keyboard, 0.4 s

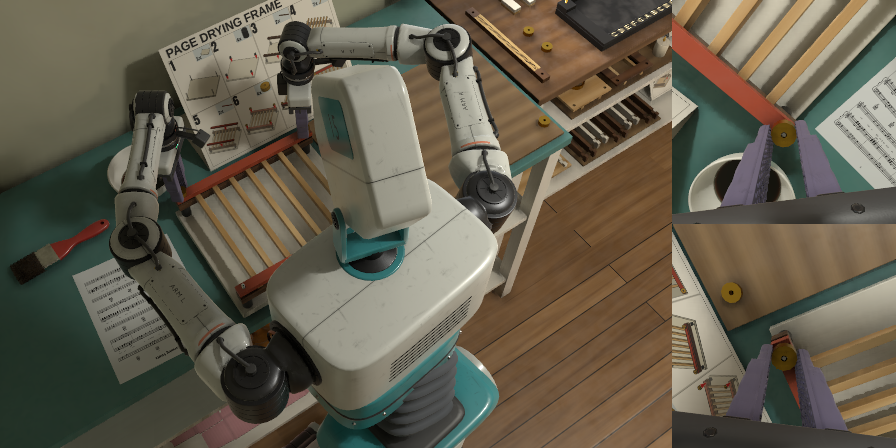R -97 1332 1128, 0 100 1, 4 1 -100, 26. L -355 1331 958, 0 100 0, -11 0 -99, 26. Base. Camera 1438, -1 84 55, 100 2 0

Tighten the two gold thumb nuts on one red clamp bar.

R> z11 L> z16
